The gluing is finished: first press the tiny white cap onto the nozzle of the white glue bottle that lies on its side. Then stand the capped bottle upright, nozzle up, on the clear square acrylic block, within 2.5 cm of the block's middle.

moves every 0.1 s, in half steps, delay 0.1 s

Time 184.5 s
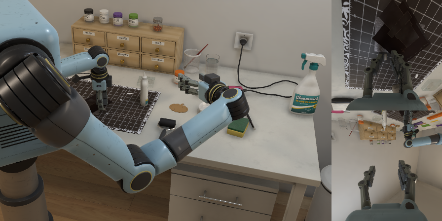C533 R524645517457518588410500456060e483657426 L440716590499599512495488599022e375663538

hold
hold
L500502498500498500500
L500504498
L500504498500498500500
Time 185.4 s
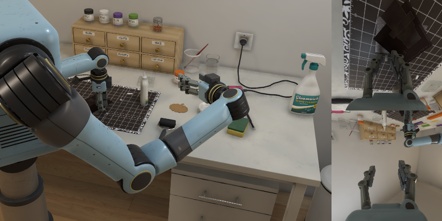C533 R524645517457518588410500456060e484657426 L440718590500599512493488599022e375663538

L500508500
L500506498
L500506498
L500506500
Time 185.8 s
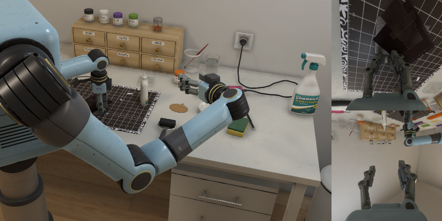C533 R524645517457518588410500456060e483657426 L440719590499599512493488599022e375664537

L500500500
hold
hold
hold
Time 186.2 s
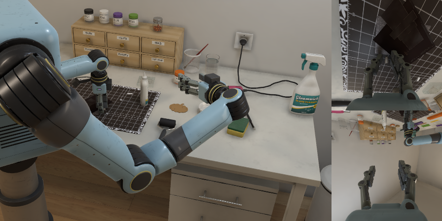C533 R524645517457518588410500456060e483657426 L440720590499599512493488599022e375664537

hold
hold
L500500500500500500485
hold
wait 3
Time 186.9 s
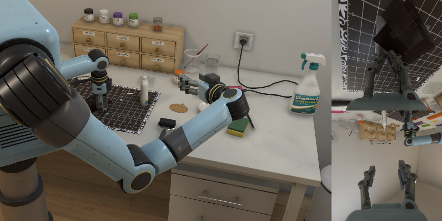C533 R524645517457518588410500456060e483657426 L440720590500599512493488599008e375664537

L498498498
L498492498500500500497
L500482500
L500472500
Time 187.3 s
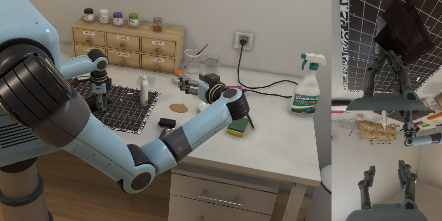C533 R524645517457518588410500456060e483657426 L440719590500599512493488599008e375664537

L500474502
hold
L500498500
hold
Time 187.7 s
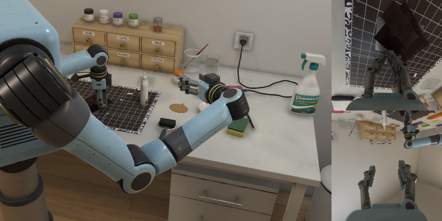C533 R524645517457518588410500456060e484657426 L440715590500599512493488599008e374663539

hold
L504490501498498498500
L511476504495494497500
L518462506487486489500
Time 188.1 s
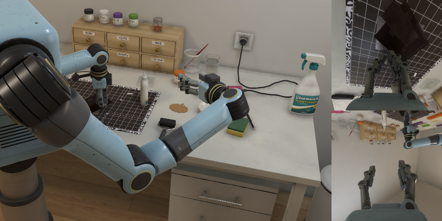C533 R524645517457518588410500456060e483657426 L441713590500599511492489599008e374663539

L522456507474472477500
L524454507465462471500
L524456507458456468500
L524458505456454469500
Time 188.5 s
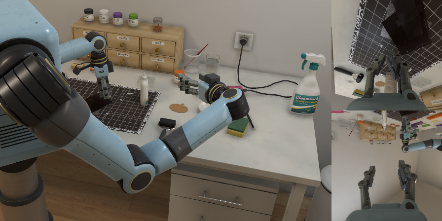C533 R524645517457518588410500456060e484657426 L446704591517598493471512595008e372657548

L522458505455452471500
L520462506452452476500
L520464506450452478500
L520464506451454480500
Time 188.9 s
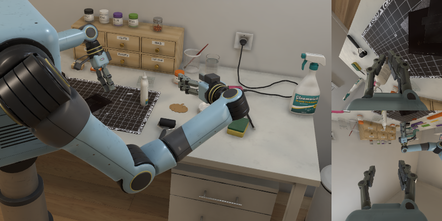C533 R524645517457518588410500456060e484657426 L451696592542586471447549569008e366649556

L520466506449454483500
L520468506447454483500
L520468508446456486500
L520470508446456488500
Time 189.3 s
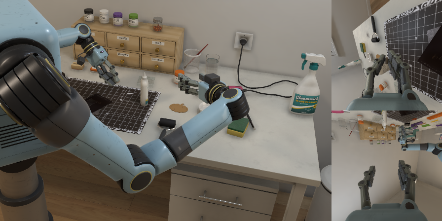C533 R524645517457518588410500456060e484657426 L455690593561569461438572531008e364646559

L521472510446458488500
L521474510444460488500
L523474509442460488500
L525476511442462490500
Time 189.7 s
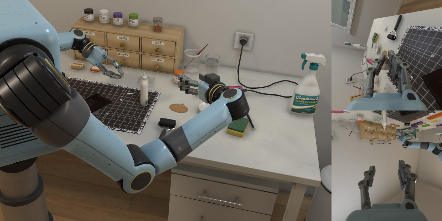C533 R524645517457518588410500456060e484657426 L460683596582542460446579472008e363646558

L525476513442464490500
L526478515440466489500
L526480515440466489500
L530484516440466489500
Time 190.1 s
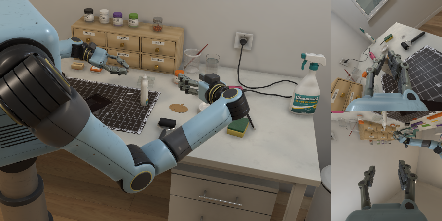C533 R524645517457518588410500456060e484657426 L465678598592522468462563433008e363649555

L530486516438468489500
L533490517438470487500
L535492521440472487500
L535496521446474488500
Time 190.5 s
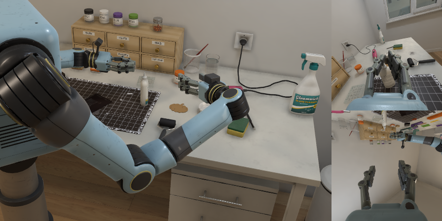C533 R524645517457518588410500456060e483657426 L473675603599501488489521403008e365653551

L531500518457480489500
L530504514472486492500
L532506513487494495500
L525504509496498499500
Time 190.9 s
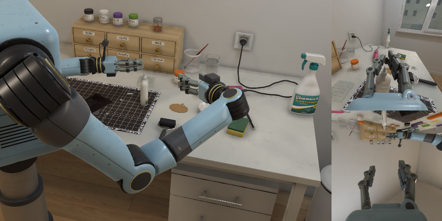C533 R524645517457518588410500456060e483657426 L480675607600492502502493400008e372657547

hold
hold
hold
hold
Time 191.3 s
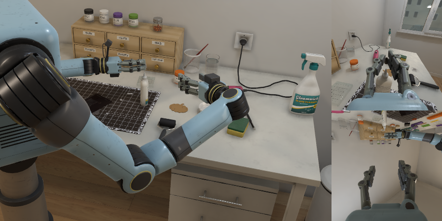C533 R524645517457518588410500456060e483657426 L482676608600492503502492400008e376658547

L500502500
L498506498
L498508498
L497508497
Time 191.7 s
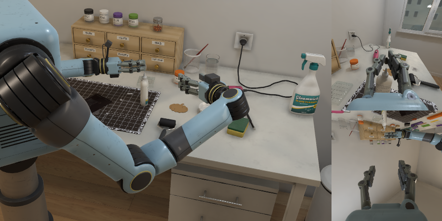C533 R524645517457518588410500456060e484657426 L481677608600492503502492400008e376658547

L498508498
L498510498
L500510500
L500510500
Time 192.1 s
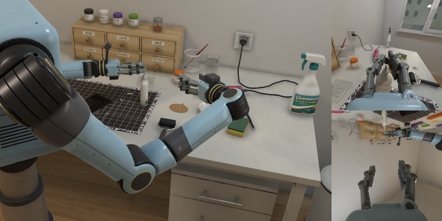C533 R524645517457518588410500456060e484657426 L481679607600492503502492400008e377658547

L500510498
L500512498
L500512498
L500510500
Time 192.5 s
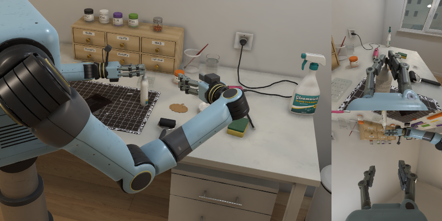C533 R524645517457518588410500456060e483657426 L481682607600492503502492400008e378658546

L500508500
L500506500
L500506500
L500504500
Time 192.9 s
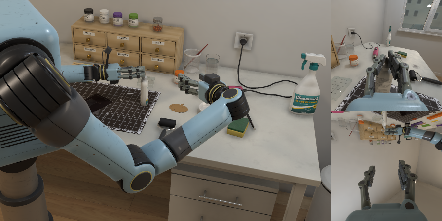C533 R524645517457518588410500456060e483657426 L481684607600492503502492400008e380659546

L500504498
L500504498
L500506500
L500508500
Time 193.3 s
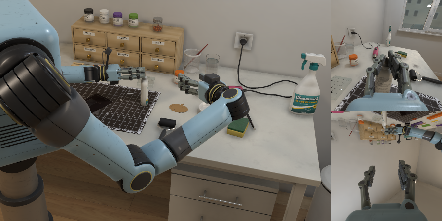C533 R524645517457518588410500456060e483657426 L481684607600492503502492400008e380659546

L500510500
L500512500
L500512500
L500500500500500500500
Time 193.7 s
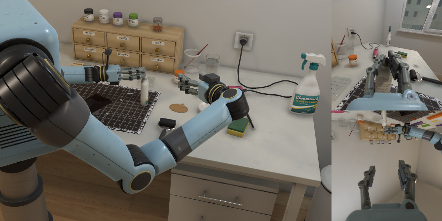C533 R523645517457518588410500456060e483657426 L481685607600491503502492400008e382658546

hold
L500500500500500502500
hold
hold
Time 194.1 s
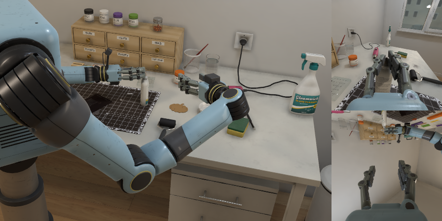C533 R524645517457518588410500456060e484657426 L481685607600491503502493400008e381659546

hold
L500500500500500500540
L498500500498500500540
L498500500498500500540
L500502498500500500540
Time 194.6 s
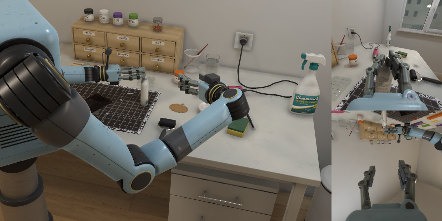C533 R524645517457518588410500456060e484657426 L481685607600491503502492400015e381658546

L500500498500500500540
L500500500500500500527
hold
hold
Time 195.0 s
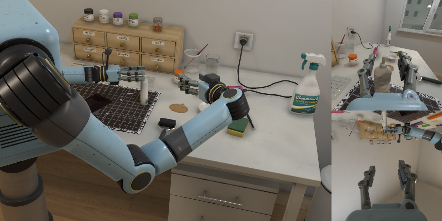C533 R524645517457518588410500456060e483657426 L481685607600491503502492400068e381659546

L500500498500500502520
L498512498500500510500
L496530499501498522500
L496542499502498534500
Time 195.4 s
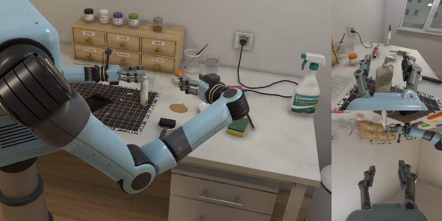C533 R524645517457518588410500456060e483657426 L481685607600493503502492400079e380659546

L496546499502498545500
L498546498502498547500
L498542500504496544500
L500542500503496542500
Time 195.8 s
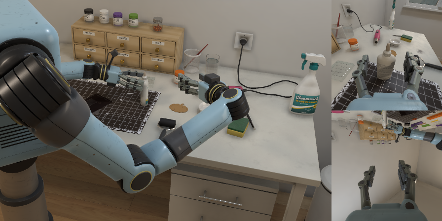C533 R524645517457518588410500456060e483657426 L481696607597524505506494400088e376658546

L502540500501498543500
L504538499500498537500
L502532502500498529500
L500520502502498516500
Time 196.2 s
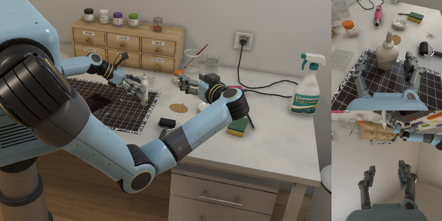C533 R524645517457518588410500456060e483657426 L481705607585552508510498401088e379659546

L500506500
L500502498500500502500
hold
hold
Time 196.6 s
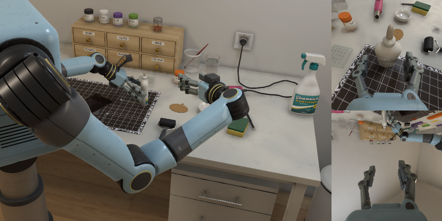C533 R524645517457518588410500456060e483657426 L481708607581558509511500401088e381659546

L500498500500500500460
hold
hold
hold
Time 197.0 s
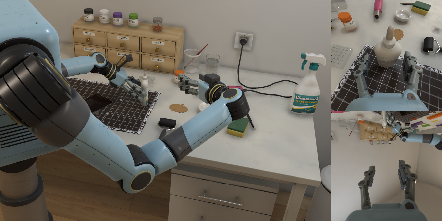C533 R524645517457518588410500456060e483657426 L481708608581558509511500401076e381659546

hold
hold
hold
hold
L500500498500500500492
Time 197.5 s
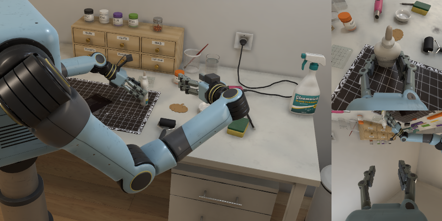C533 R524645517457518588410500456060e484657426 L481708608581558509511500401053e381659546

hold
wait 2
L498498500
L499488506
L501472514500498500500
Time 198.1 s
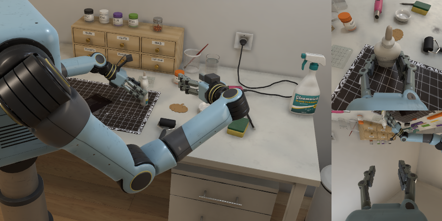C533 R524645517457518588410500456060e483657426 L481708607581558509511500401053e381659546

L501454533500490500500
L500444553500480500500
L501452580500468500500
L504470600500460500500
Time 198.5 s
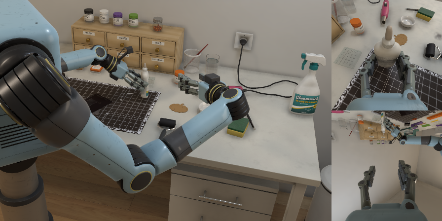C533 R524645517457518588410500456060e483657426 L481699614580558515518500402053e380656549

L502488608502456500500
L502500610502456500500
L501512598502464500500
L501520580502474502500
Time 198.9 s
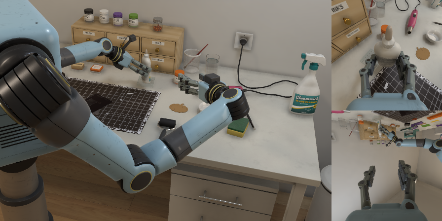C533 R524645517457518588410500456060e483657426 L482696637572557538547499412053e390652554

L500524555502484502500
L501520531
L501516514
L500510508
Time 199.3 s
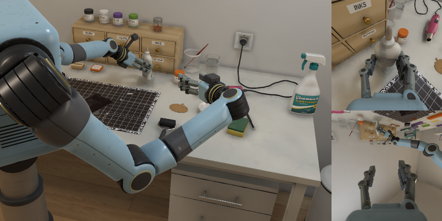C533 R524645517457518588410500456060e483657426 L482700650567557547558500418053e402645558

L499506504
hold
hold
hold
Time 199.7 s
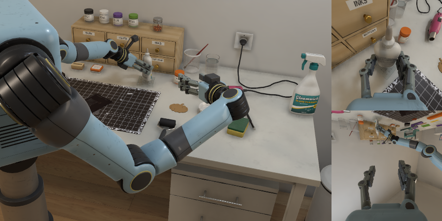C533 R524645517457518588410500456060e483657426 L482702652567557548558500419053e405643559

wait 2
L500502500
L500504500
L500504500
L500506498
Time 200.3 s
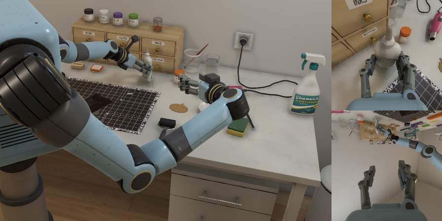C533 R524645517457518588410500456060e484657426 L482702652567557548558500419053e406642559

L500506498
L500504500
L500504500
L500498500
